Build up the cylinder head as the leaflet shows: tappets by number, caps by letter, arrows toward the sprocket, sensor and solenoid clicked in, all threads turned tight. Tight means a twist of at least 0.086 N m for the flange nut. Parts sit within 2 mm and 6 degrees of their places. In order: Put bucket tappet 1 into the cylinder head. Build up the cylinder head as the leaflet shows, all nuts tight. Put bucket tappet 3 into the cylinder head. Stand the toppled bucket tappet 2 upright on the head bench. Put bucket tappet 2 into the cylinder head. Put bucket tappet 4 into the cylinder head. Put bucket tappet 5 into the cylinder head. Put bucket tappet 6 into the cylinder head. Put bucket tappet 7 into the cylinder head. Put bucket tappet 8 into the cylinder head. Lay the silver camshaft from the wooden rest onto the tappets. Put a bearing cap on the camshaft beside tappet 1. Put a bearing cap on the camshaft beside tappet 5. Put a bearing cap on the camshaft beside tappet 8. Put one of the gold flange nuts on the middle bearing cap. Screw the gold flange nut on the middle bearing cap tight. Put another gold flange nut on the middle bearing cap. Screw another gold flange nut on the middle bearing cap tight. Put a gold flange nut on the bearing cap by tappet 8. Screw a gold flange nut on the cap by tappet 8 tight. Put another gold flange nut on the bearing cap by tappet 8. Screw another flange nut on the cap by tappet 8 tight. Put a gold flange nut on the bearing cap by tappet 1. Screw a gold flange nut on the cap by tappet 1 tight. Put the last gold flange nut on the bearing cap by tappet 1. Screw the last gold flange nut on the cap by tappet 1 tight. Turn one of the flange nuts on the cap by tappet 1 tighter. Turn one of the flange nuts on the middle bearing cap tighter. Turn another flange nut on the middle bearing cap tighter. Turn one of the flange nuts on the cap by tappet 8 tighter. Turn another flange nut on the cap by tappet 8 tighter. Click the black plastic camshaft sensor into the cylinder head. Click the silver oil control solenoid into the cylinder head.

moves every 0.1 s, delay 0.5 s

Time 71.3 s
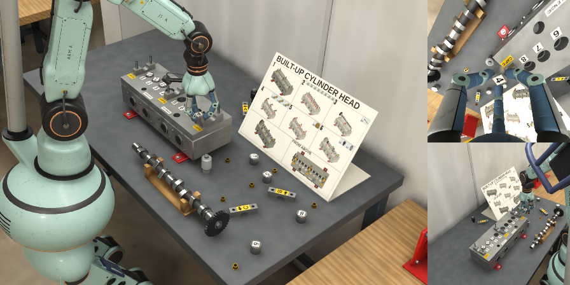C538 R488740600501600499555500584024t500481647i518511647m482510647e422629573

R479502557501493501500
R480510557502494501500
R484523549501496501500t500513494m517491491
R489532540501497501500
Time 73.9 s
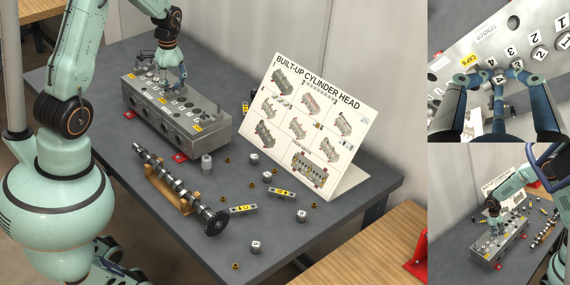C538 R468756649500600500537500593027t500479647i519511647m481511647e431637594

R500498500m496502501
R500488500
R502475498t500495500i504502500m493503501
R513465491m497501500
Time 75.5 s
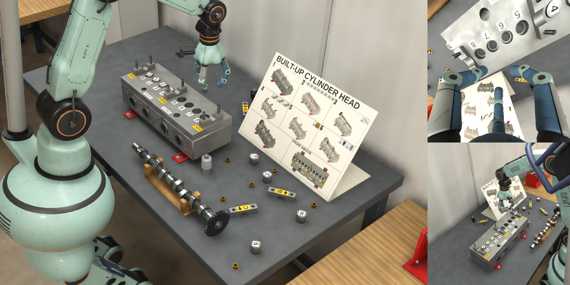C538 R509740618499600501537500593046t500469647i527515647m473516647e439636583

R536528455
R534532455
R530536458
R525542463
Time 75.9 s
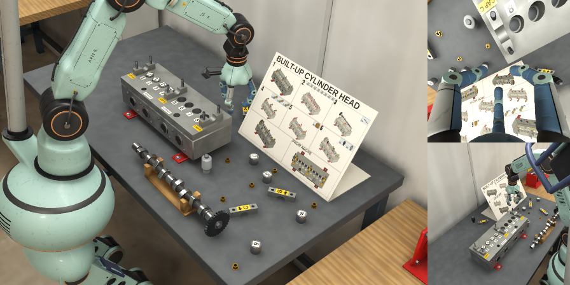C538 R527748599499600501537500593046t500469647i527515647m473516647e452642580

R519544471499500498500
R512539482
R505528493
R501515498
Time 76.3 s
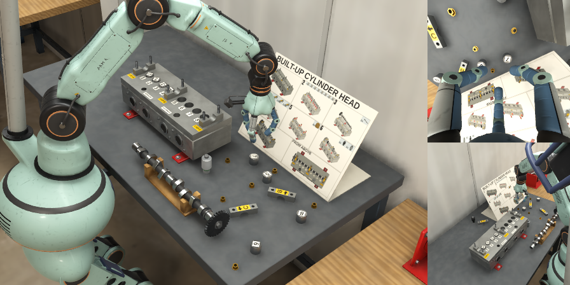C538 R540761582499600501537500593046t500469647i527515647m473516647e467652575

hold
R499501500
hold
R500502500
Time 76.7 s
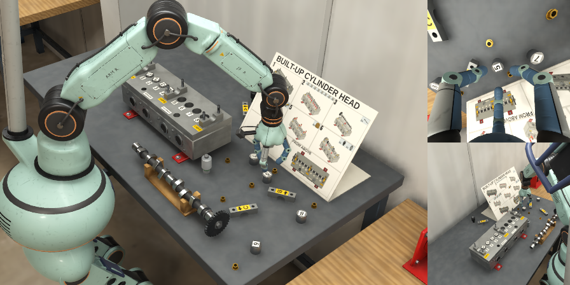C538 R546776573500600500537500593046t500469647i527515647m473515647e476661572

R500510500
R500518500
R500519500
R501515500
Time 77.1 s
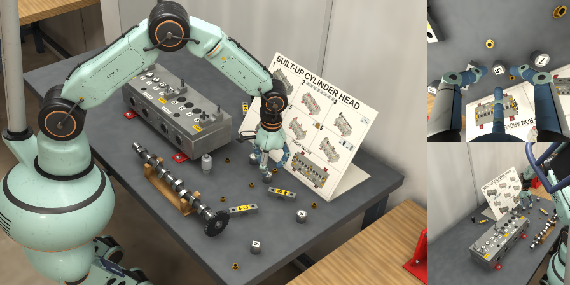C538 R545778573500600500537500593046t500469647i527515647m473515647e476662572

R500508500
R500502500
hold
Rt500506500i495497500m505498500
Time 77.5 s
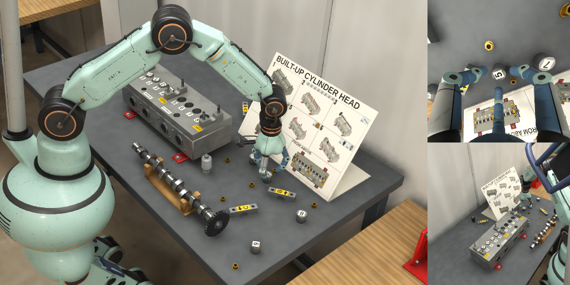C538 R545784573500600500537500593046t500469647i527515647m473515647e479665572

hold
Rt500506500i495497500m505497500
Rt500506500i494497500m505497500
Rt500506500i495497500m504497500
Rt500506500i494497500m505497500
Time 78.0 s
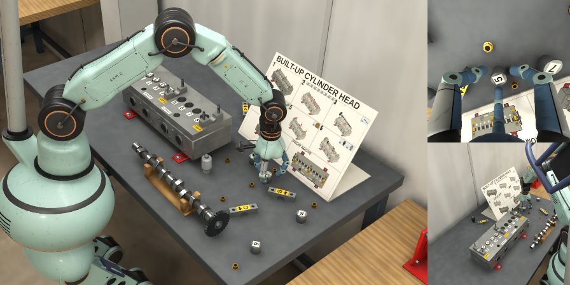C538 R546786573500600500537500593045t500470647i526515647m473515647e479666572

Rt500506500i494497500m505497500
Rt500502499i497499499m501499499
Rt500506497i492495495m507496496
Rt500511494i486491491m513492492
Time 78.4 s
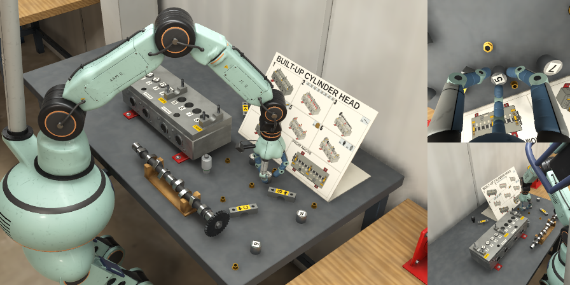C538 R546786573500600500537500593030t500478647i520511647m480512647e479666572

Rt500514493i482489490m518490491
Ri483490491m517491492
hold
Rt500511496i486491493m514492494
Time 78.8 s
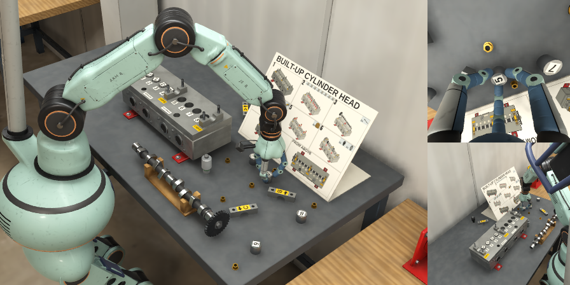C538 R546786573500600500537500593026t500480647i518511647m481511647e479666572

Rt500509497i488493495m511494495
R500498500i488493494
R499487500t500509496
R498474501
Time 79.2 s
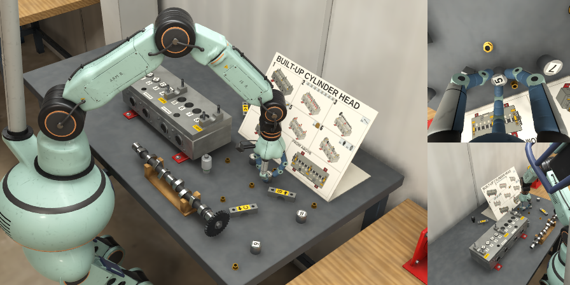C538 R546786573500600500537500593024t500481646i517510646m482511646e479666572

R493459504
R486449508500499501500
R477447514500495501500i487492493m512493494
R469449520500490500500t500511495i485491492m514492493
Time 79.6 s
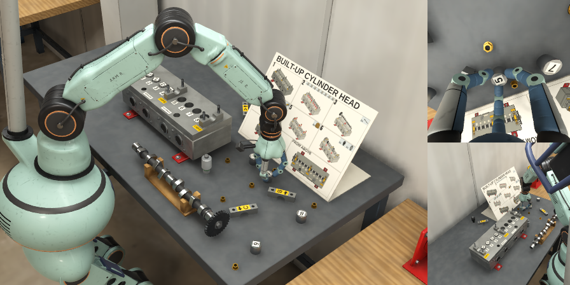C538 R546784573500600500537500593024t500481647i518510647m482511646e478665572

R462456526500486500500t500512494i484491491m515491492
R458464530500484501500t500513494i483491491m517491492
R457470534500480501500i482492491
R454473537500477501500m518493491
